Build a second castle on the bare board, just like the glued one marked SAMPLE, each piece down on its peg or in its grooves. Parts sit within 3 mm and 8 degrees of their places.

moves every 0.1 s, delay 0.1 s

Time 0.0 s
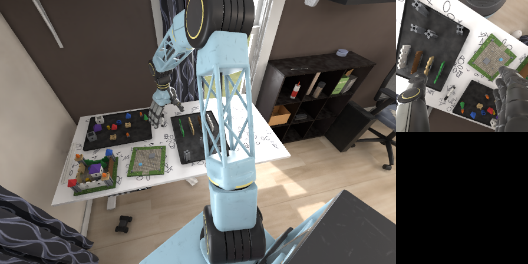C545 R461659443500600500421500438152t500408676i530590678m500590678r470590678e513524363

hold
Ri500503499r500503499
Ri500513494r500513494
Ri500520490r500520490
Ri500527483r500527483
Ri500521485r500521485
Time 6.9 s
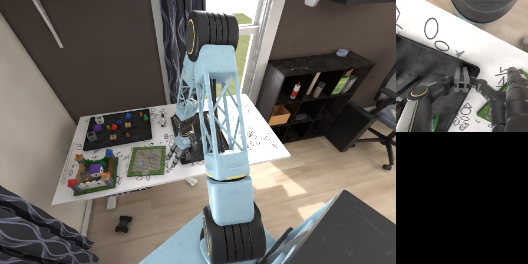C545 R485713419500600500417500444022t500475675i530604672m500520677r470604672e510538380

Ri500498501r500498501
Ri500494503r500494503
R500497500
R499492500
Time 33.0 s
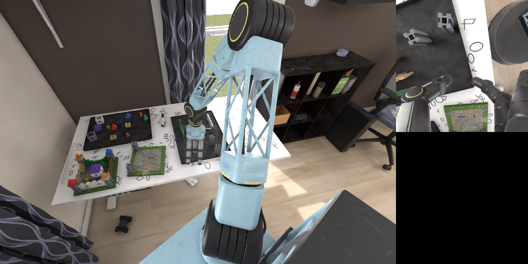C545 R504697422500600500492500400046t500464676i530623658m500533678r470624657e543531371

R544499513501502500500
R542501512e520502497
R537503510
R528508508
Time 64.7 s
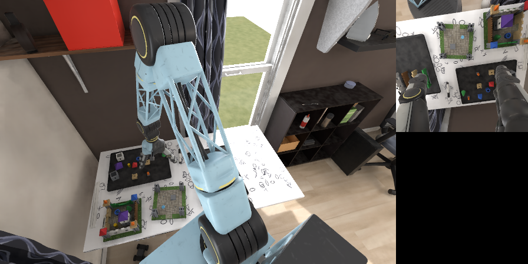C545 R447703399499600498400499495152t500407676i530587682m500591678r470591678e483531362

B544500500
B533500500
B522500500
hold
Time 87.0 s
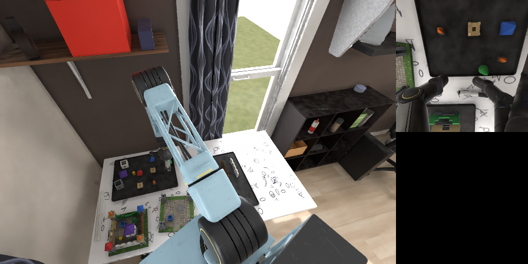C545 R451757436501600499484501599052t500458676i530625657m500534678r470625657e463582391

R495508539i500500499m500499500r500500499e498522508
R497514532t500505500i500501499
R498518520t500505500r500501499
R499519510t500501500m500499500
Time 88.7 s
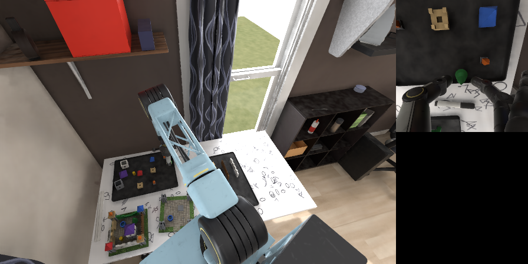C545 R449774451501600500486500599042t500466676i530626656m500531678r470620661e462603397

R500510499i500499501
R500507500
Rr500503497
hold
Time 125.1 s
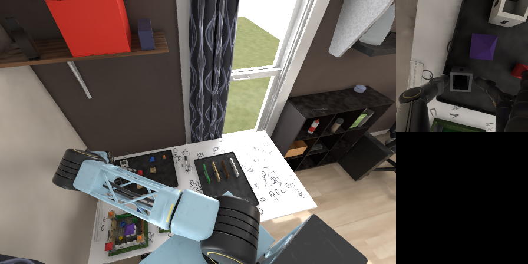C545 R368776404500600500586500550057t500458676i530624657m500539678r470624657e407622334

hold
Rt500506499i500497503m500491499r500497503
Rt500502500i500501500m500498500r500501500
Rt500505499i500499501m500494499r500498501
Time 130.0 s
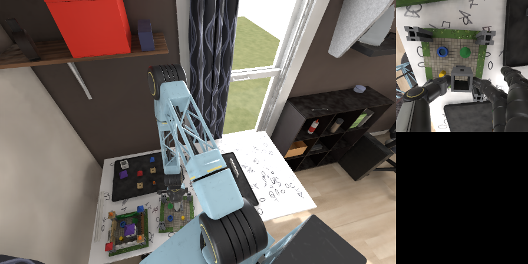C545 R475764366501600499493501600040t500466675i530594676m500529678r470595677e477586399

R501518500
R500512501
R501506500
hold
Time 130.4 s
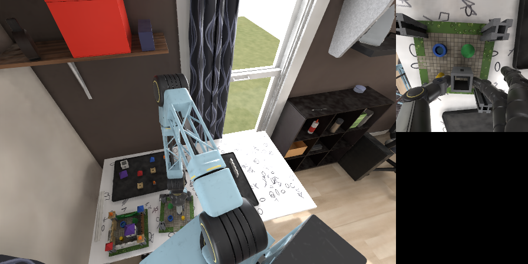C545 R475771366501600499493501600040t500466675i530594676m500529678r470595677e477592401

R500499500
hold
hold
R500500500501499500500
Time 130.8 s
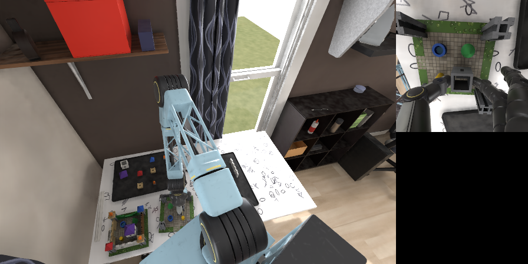C545 R475771366501600499493501600040t500466675i530594676m500529678r470595677e477592401

hold
R500500500500500500500
hold
hold
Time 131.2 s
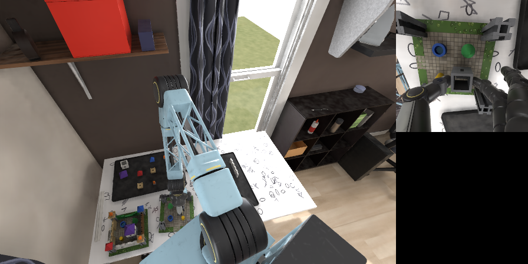C545 R475772366501600500493500600040t500466675i530594676m500529678r470595677e476592401

hold
R500500500
R499501500
R499502500e502503501
R500503500
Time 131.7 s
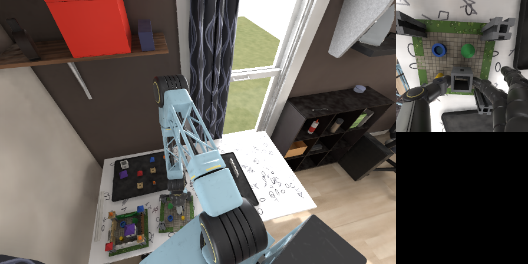C545 R475772366501600500493500600040t500466675i530594676m500529678r470595677e476593401

R500503500
R499503500
R499504500
R500504500
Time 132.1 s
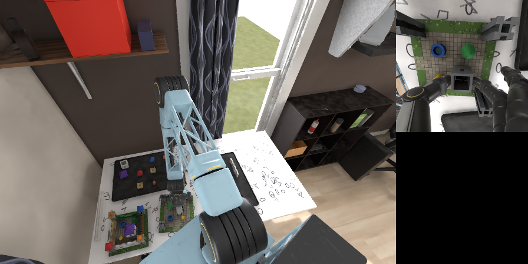C545 R475773366501600500493500600040t500466675i530594676m500529678r470595677e477594402

R500503500
R500502500
R500502500
R500502500
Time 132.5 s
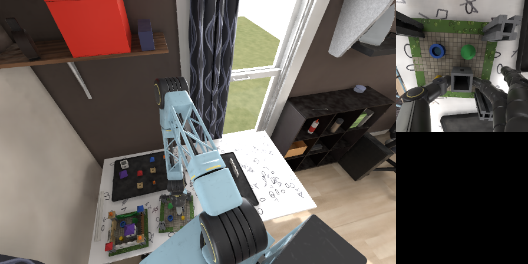C545 R475774366501600500493500600040t500466675i530594676m500529678r470595677e477595402

R500502500
hold
R500502500
R500500500
hold
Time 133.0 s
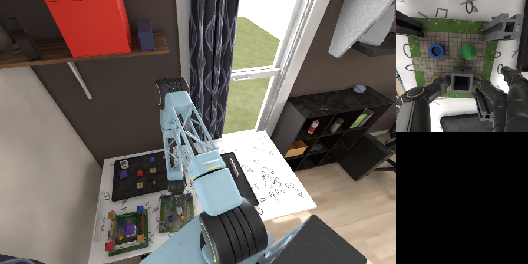C545 R475775366500600500493500600040t500466675i530594676m500529678r470595677e477595402

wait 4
Rt500508498m500488497
Rt500501500m500499500
Rt500499500m500501500
hold
Rt500499500
Rt500499500m500501500
Rt500496500m500504500
Rt500493500i500515492m500508500r500514492
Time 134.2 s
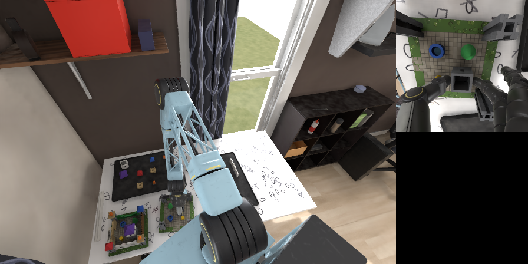C545 R475775366501600500493500600046t500463676i530594676m500533678r470595677e477596402

Rt500494500i500520489m500506500r500517491
Rt500498500i500520488r500517490
R500498500i500515489r500515489
R500495500i500511492r500511491
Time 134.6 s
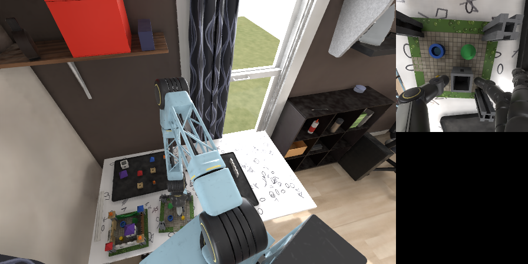C545 R475774366501600500493500600056t500459676i530617663m500539678r470615665e477595402

R500490500i500507494r500509492
R500485500r500506495
R499480500i500502498
R499476499
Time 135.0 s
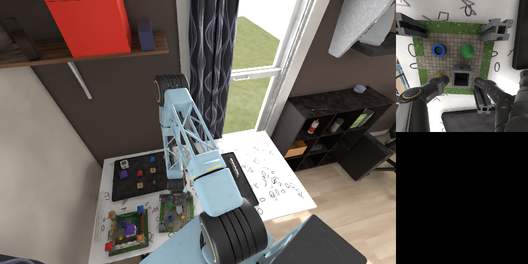C545 R475768366500600500493500600056t500459676i530624658m500539678r470625657e477588400

R500477500
R500481500
R500488500
R500494500
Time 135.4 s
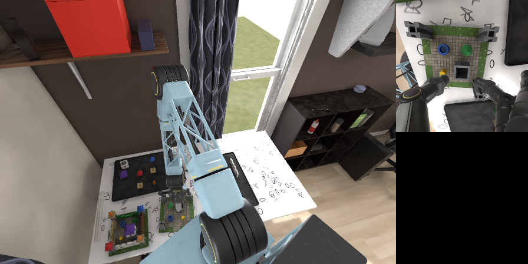C545 R475760366500600500493500600056t500459676i530624657m500539678r470625657e477579397

R500499500
hold
hold
R504498503
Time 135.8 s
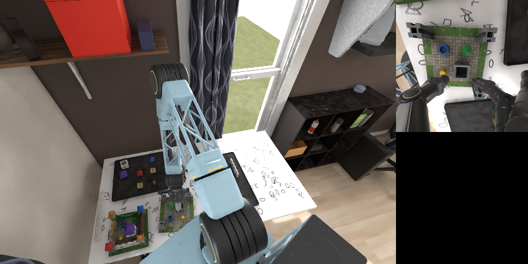C545 R475760366500600500493500600056t500459676i530624657m500539678r470625657e477579397

R509496506
R514494510500501500500
R519493515500502500500
R525494519500505500500
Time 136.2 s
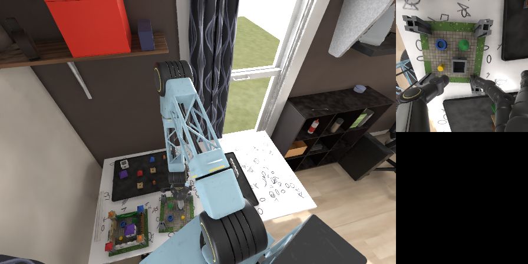C545 R480757370501600500494500600056t500459676i530624657m500539678r470625657e483576398

R531496522500509500500
R535498525500513500500
R537499527500515500500
R537500527500517500500
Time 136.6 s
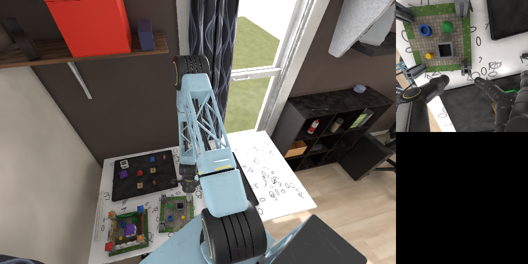C545 R495756380501600499512501599056t500459676i530624657m500539678r470625657e500573402

R535501526500517500500t500501500m500498500
R532501524500517500500m500497500
R531501523501517500500t500505499i500497503m500492498r500496503
R530501521501517500500t500503500i500501500m500498500r500499500
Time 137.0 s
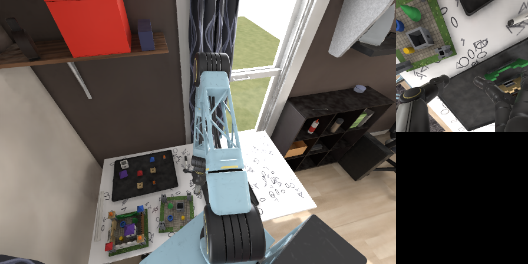C545 R509757391500600499537500593051t500460675i530624657m500535678r470624658e517573404

R530501521500517500500t500504500m500496500r500501499
R529501521500517500500t500504501i500501499
R529501521500517499500m500496500
R529501520500517499500t500504500m500496500
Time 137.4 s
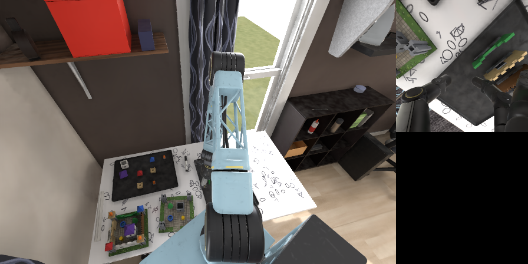C545 R522757400500600499560500580043t500465676i530623659m500531678r470625657e528573404

R529501521501517500500t500505500m500496500
R530502521501517500500t500505500m500496501
R530502522500517500500t500505500m500496500
R529501523500517500500t500505500m500495500
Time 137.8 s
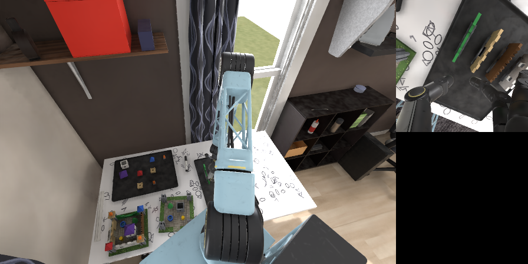C545 R534758410500600499578500562033t500470676i530623659m500527678r470625657e536573404

R531501524501517500500t500505500
R535501525501517500500t500503499i500502498m500496499r500499501
R538501526500516499500t500507498i500499501m500489497r500494505
R538501527500515499500t500501500i500502498m500499500r500500501
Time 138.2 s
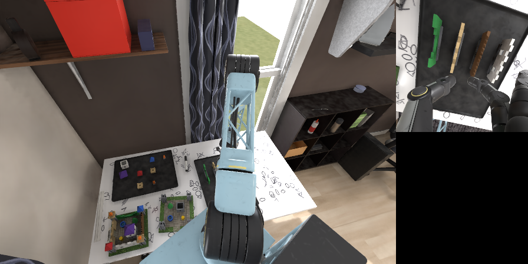C545 R549759421500600499592500540022t500475675i530622660m500520677r470623658e540575404

R537502527500513500500t500504499i500501499m500495499r500499501
R536504525501509500500t500499501i500503497m500505502r500503498
R532506522501505499500i500504496
R524509517
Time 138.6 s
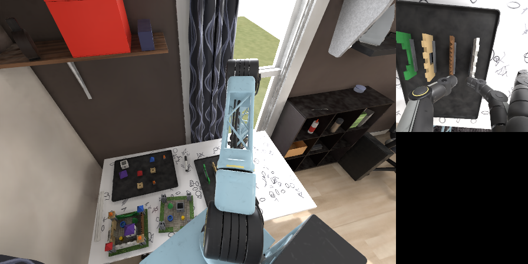C545 R565760432500600500597500526021t500476675i530621660m500521678r470624657e542580406

R516512512i500505496
R509512507i500503497
R503510502500500500500i500503497
R499505500i500501499
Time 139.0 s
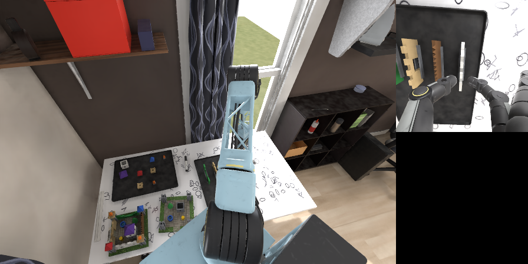C545 R569765435500600499597500526023t500476676i530624657m500522678r470625657e544586408

R499502500
hold
hold
hold
R500502499t500501500m500499500
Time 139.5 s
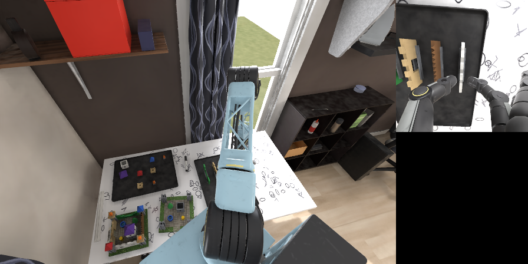C545 R570766435500600499597500526023t500476676i530625657m500522678r470625657e544587408

R500506499m500498500
R500510499t500502500i500499501m500496499
R499512500t500505498i500495504m500491497r500497502
R499513500t500501500i500499500m500501500r500500499
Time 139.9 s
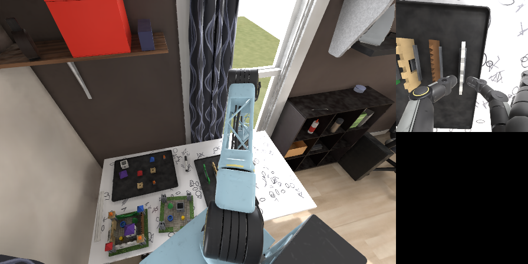C545 R569770435500600499597500526017t500478675i530623658m500518677r470624658e545590409

R500512499i500501499m500503501r500501499
R501509499501501500500
R501506500
R500503500
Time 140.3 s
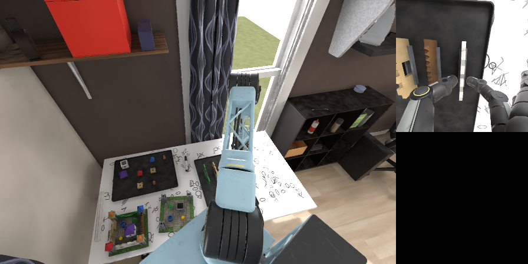C545 R570774435500600500597500525019t500478675i530625657m500520678r470625657e547594409

hold
Rt500501500m500498500
Rt500500501m500499500
Rt500504499i500498502m500492498r500498502
Rt500501500i500501500m500499500r500500499
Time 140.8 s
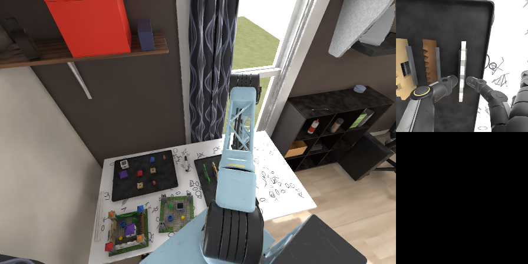C545 R569774435500600500597500525016t500479676i530624657m500518678r470624657e547594409

Rt500502500m500498500r500500499
Rt500507498i500497502m500491497r500497503
Rt500501500i500499500m500500501r500501499
Rt500502500m500499501
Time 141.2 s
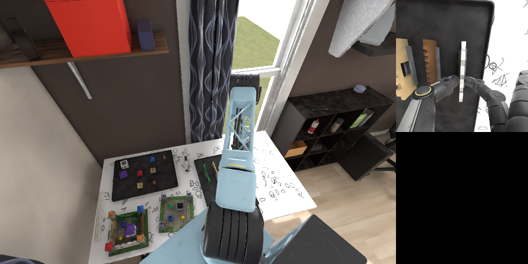C545 R569774435500600500597500525007t500483675i530620661m500513676r470624658e547594409

Rm500499500
Rt500508498i500502498m500487495r500499500
Rt500514495i500499501m500478490r500498502
Rt500515493i500495504m500478489r500495504
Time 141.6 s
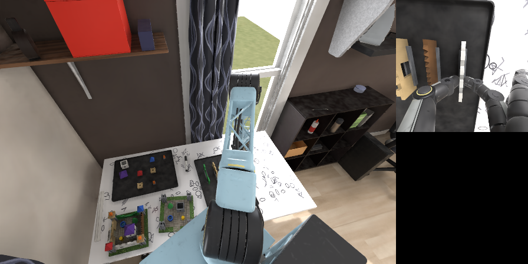C545 R569774435500600500597500525003t500484675i530617664m500511676r470617664e547594409

Rt500515493i500494504m500478489r500495504
Ri500494504r500494504
Ri500494504r500495504
Ri500492505r500496503
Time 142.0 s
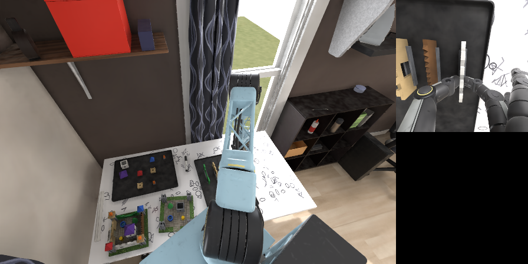C545 R569774435500600500597500525002t500485674i530610668m500511676r470610669e547594409

Ri500492505r500495503
R500499500r500498501
R500495500i500496502
R500490500r500497502
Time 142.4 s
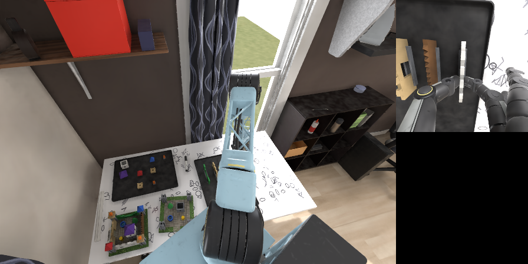C545 R569774435500600500597500525002t500485674i530602673m500511676r470607671e547593409

R500483500
R499477499i500497501r500496502e488480496
R497471496r500499500
R493468493i500497501
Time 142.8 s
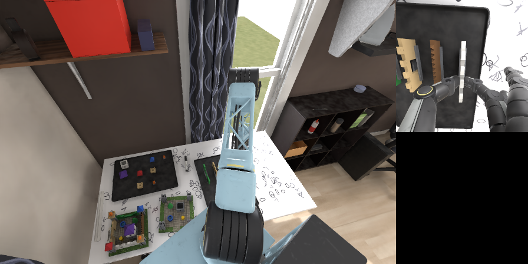C545 R569764434500600500597500525002t500485674i530598675m500511676r470603673e544585407

R483473484i500496501r500497501
R474481475499501500500
R469489470499502500500i500498501r500495502
R469494468500502500500r500495502
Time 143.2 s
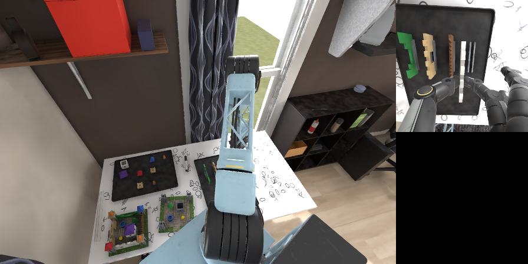C545 R559755425501600500597499524002t500485674i530594676m500511676r470599674e541573403

R468496468500502500500
R468497468499503500500
R466496469499503500500
R466496468500503500500
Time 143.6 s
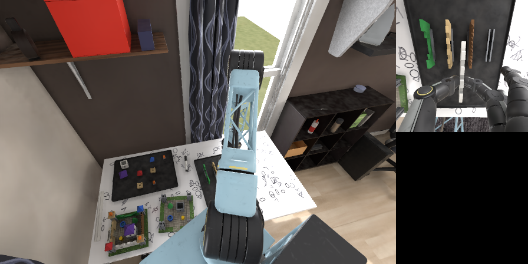C545 R545753411501600500598499520002t500485674i530594676m500511676r470596676e542569401

R467496467500504500500
R468496468500504500500
R467496469500503500500
R467496468500503501500
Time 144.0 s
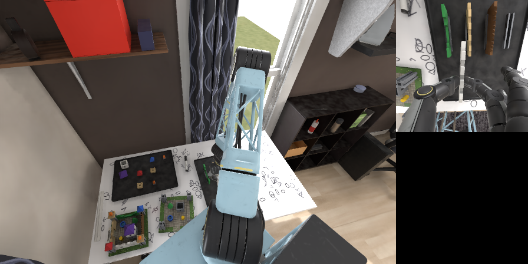C545 R531752397502600501599498514002t500485674i530594676m500511676r470596676e546568399

R467496468500504501500
R468497468499504500500
R467497468499503500500
R467496468500502500500
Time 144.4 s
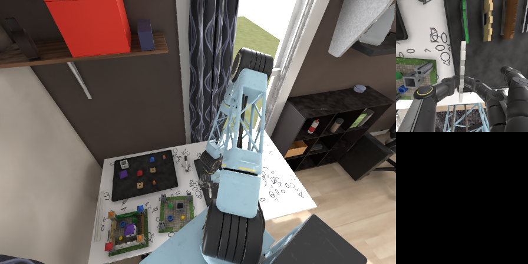C545 R517750383502600500600498509002t500485674i530594676m500511676r470596676e547571401

R468496468500502500500
R468497469
R467496469500501501500
R468496469
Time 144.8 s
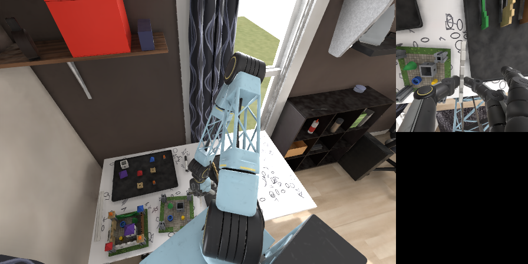C545 R503748369502600500600498507002t500485674i530594676m500511676r470596676e542577404

R471498471
R474501475e483520510
R480506481
R488511488
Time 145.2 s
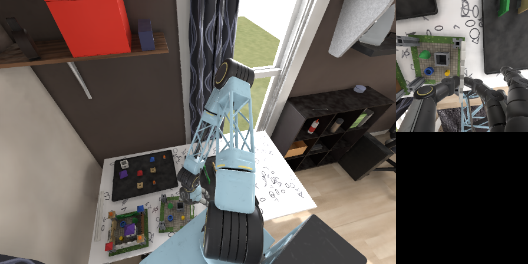C545 R492749359502600501600498506002t500485674i530594676m500510676r470596676e534586409

R494512494
R498510498
hold
R500502500
